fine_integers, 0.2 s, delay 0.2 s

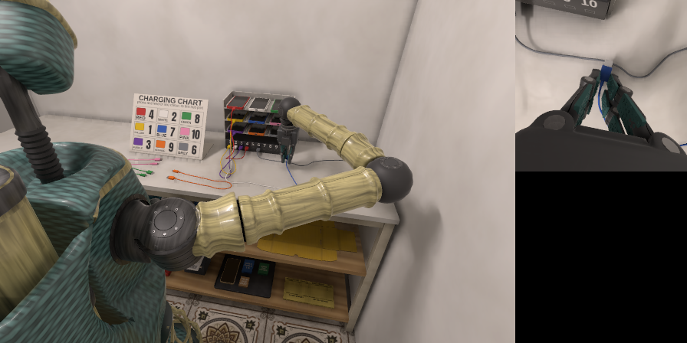R 713 -441 812, 15 -3 -99, -16 -99 1, 15. Base. Camera -329 -454 1392, 84 11 -54, 15 -99 3
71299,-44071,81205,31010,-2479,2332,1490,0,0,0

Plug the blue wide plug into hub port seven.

74622,-36001,80686,31330,838,2685,543,0,1,1
